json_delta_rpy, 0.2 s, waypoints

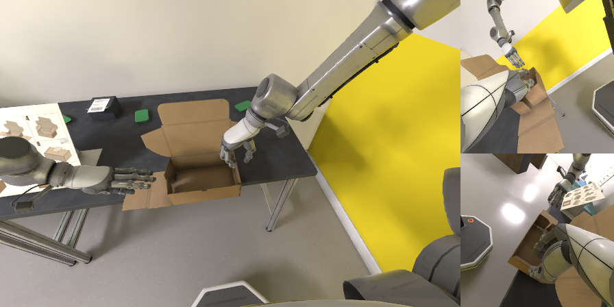R 493 -97 1003, 0 -14 -99, 0 99 -14, 24, tips 15 30 134, 25 71 136, 7 71 135, -11 71 131. L 453 272 946, 1 -31 -95, -1 95 -31, 39, tips 30 -105 101, 29 -155 105, 5 -165 110, -19 -156 106. Base. Camera 133 -10 1451, 66 -10 -75, -15 -99 0

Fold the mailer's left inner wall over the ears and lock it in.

{"right": {"position": {"x": 0.1, "y": 0.1, "z": -0.2}, "thumb": {"thumb_x": 0.1, "thumb_y": 0.0, "thumb_z": 0.0}, "index": {"index_x": 0.0, "index_y": -0.1, "index_z": 0.0}, "middle": {"middle_x": 0.0, "middle_y": -0.7, "middle_z": 0.0}, "ring": {"ring_x": 0.0, "ring_y": -0.4, "ring_z": 0.0}}, "left": {"position": {"x": -1.2, "y": 50.2, "z": -12.4}, "rotation": {"roll": 1.5, "pitch": 0.2, "yaw": -0.3}, "thumb": {"thumb_x": -0.1, "thumb_y": 0.7, "thumb_z": 0.7}, "index": {"index_x": 0.2, "index_y": 0.4, "index_z": 0.3}, "middle": {"middle_x": -0.2, "middle_y": 0.4, "middle_z": 0.4}, "ring": {"ring_x": 0.0, "ring_y": 0.4, "ring_z": -0.1}}}
